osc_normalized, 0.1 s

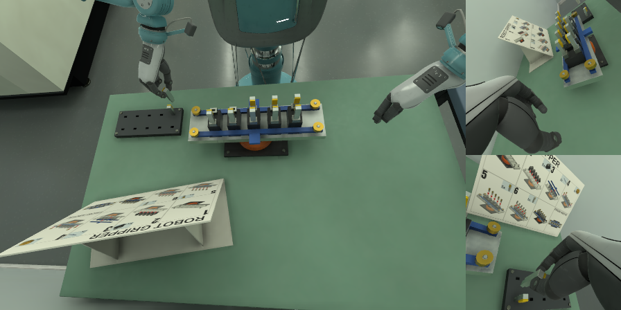R 448 -298 163, 0 -1 -100, 86 -51 1, 2, tips 15 34 124, 16 58 126, 7 44 64. L 561 264 172, 0 0 -100, -50 86 0, 24, tips 16 -20 124, 15 -74 125, 6 -44 74. Base. Camera 850 -27 678, -36 -13 -92, -2 99 -13

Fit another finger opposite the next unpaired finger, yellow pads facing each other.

[0.023, 0.092, 0.051, 0.000, 0.013, 0.262, 1.00, 0.000, 0.000, 0.000, 0.000, 0.000, 0.000, 0.000, 0.007, -0.003, 0.000, 0.000, 0.000, 0.000, 0.000, 0.000, 0.50, 0.000, 0.000, 0.000, 0.000, 0.000, 0.000, 0.000, 0.000, 0.000, 0.000, 0.000, 0.000]
